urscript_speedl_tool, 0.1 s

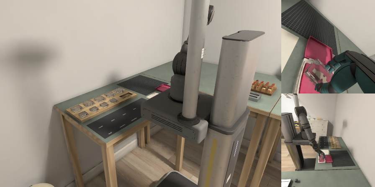R 220 542 1202, 1 100 2, -35 -2 94, 36, tips 13 14 104, 17 62 105, 3 63 105. Base. Camera 584, -1 44 90, 100 2 0

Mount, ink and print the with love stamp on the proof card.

speedl(in_tool([0.207, 0.043, -0.052, -0.01, 0.02, -0.66]), a=5)
rq_move(187)
set_thumb([0.000, 0.000, 0.000])
set_index([0.000, 0.000, 0.000])
set_middle([0.000, 0.000, 0.000])
set_base([0.000, 0.000, 0.00])
